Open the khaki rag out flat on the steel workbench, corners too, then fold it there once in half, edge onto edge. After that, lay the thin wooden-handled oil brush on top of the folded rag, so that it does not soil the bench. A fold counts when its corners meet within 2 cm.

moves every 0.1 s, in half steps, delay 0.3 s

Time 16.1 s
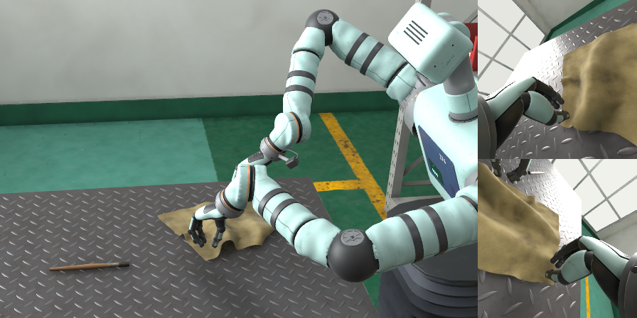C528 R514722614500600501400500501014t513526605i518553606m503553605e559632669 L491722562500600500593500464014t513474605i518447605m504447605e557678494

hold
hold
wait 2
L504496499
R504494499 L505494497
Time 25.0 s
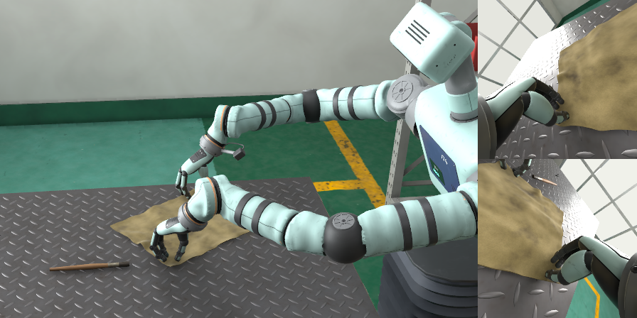C528 R478726620502600500407501463015t513526605i518553605m503553605e556689677 L471726555500600501598500479014t512474604i518447605m503448605e555678506

R457502504500486502500 L492504503500486500500
R467502503500490502500 L492504503500488500500i500500501
R475502502502492502500 L496504501500492500500t501499500
R486502500 L500504500500496500500
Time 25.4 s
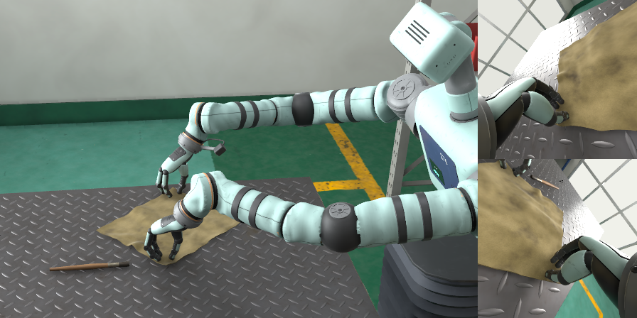C528 R465726622502600500413501450014t513526605i518552605m503553605e549688667 L467726556500600500600500493014t512474604i518447605m503447605e554676514

hold
R500502500500500502500i500502500 L502504498500498500500i501497500
Rt499501499 Lm501498501
L502504498500500500500
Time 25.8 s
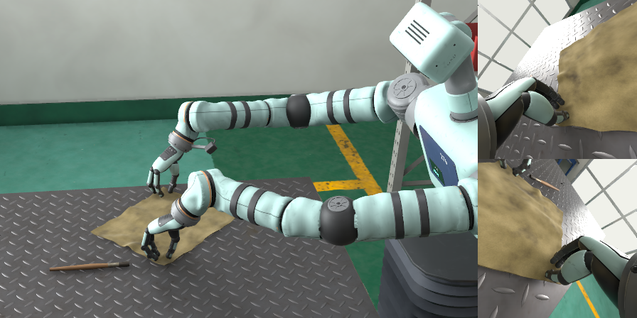C528 R462726622501600500415501447014t513526605i518552606m503553605e547688664 L466725556500600500600500497013t512474604i518449605m503447605e554676517

Li500498501m501498502
Lt501500500m500498502
R502502500i500501500
R512502498500504500500t501504499i500497499m500499500 L505504497500504500500
R525502496500510500500t501508498i500494498m500498499 L505504493500510500500
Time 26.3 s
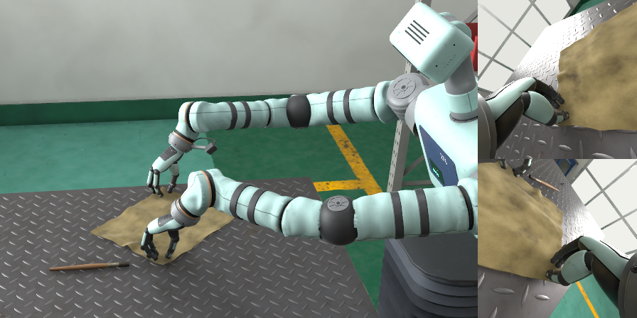C528 R462726622500600500415500447013t512526604i518552605m503553605e547688665 L466725556500600500600500497014t513474604i518447606m504447605e554676517

R539502494502516498500t501510498i500493498m500497499 L505504491500516498500t499500500i499498500
R552502489502520498500t501507498 L508504487500520498500m499497501
R559502486500524500500t501503499 L508504485500522498500
R563502485500526500500t500499501i500499501 L506504485500524498500i500500499
